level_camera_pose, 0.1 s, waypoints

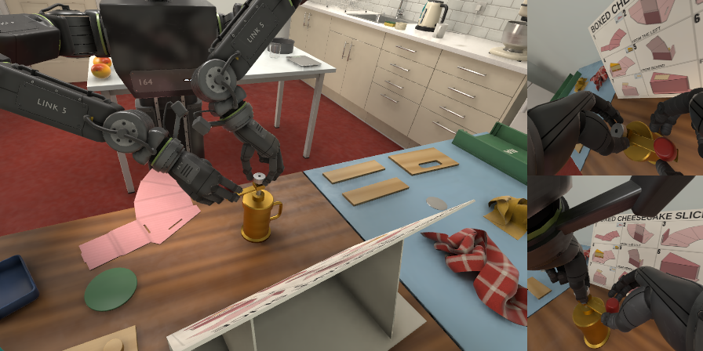R -41 359 444, 55 71 44, 62 0 -78, 24, tips 13 21 104, 20 58 106, 5 57 105, -8 34 56, -18 33 50. L 15 354 473, 0 100 0, -97 0 23, 22, tips 13 -20 105, 20 -53 106, 5 -57 105, -8 -34 55, -18 -33 50. Base. Camera 1316, 4 59 80, 100 -7 0
R490590361555571544562500422024t500500500i500500500m500500500r500500500l500500500 L504589368500600500403500523022t500500500i500500500m500500500r500500500l500500500 B500500500

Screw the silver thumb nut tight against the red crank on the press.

Rm500500499 L504589369500600500424500565003t501486497i499502499m500507499r500500498l500500498 B500499500
